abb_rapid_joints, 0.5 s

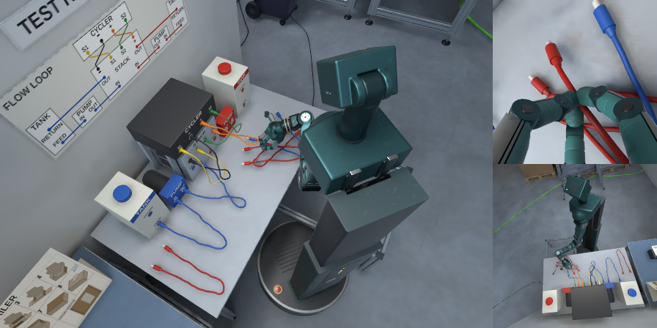R joints 22 9 100 77 -101 107, 452 49 888, 15 54 -83, -22 -80 -56, 0, tips 0 -4 152, 9 5 154, -9 5 154. Torso joints 685. Base. Camera -275 332 2055, 49 -13 -86, -36 -93 -6
MoveAbsJ [22.2,9.2,99.8,76.7,-101.4,106.8], vmax, fine, tool0;
g_MoveTo 0.0;
Set_thumb [0.0,-3.5,152.1];
Set_index [9.2,5.3,154.0];
Set_middle [-8.7,5.0,154.2];
Set_torso [684.6];
Set_base [0.0,0.0,0.0];

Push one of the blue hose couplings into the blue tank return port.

MoveAbsJ [26.5,7.8,105.1,72.0,-89.2,114.3], vmax, fine, tool0;
Set_thumb [0.0,5.5,147.4];
Set_index [-4.8,-2.8,145.6];
Set_middle [6.0,-3.5,145.9];
